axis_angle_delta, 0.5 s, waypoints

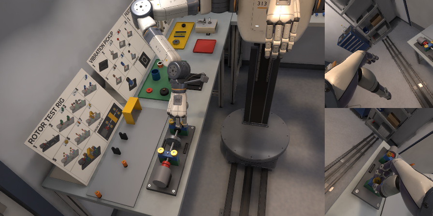R 536 -296 95, 0 1 -100, 100 10 0, 12, tips 17 32 124, 25 60 125, 2 58 125, -10 43 56, -22 42 51. L 508 -7 487, 0 0 -100, -100 0 0, 96, tips 15 12 123, 21 -106 124, 4 -106 125, -13 -107 122, -28 -104 102. Base. Camera 1190 -36 948, -61 -32 -73, -30 94 -16

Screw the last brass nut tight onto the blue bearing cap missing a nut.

right position: 0.0 0.1 0.1; rotation: -0.01 -0.01 -1.00 29.5; gripper: 0.0; thumb: 0.1 3.2 -1.4; index: -0.5 -1.9 -0.8; middle: 0.2 -1.6 -0.8; ring: -0.1 0.0 0.0; little: 0.0 0.0 0.0
left position: 0.0 0.0 0.0
base: 0.0 0.0 0.0
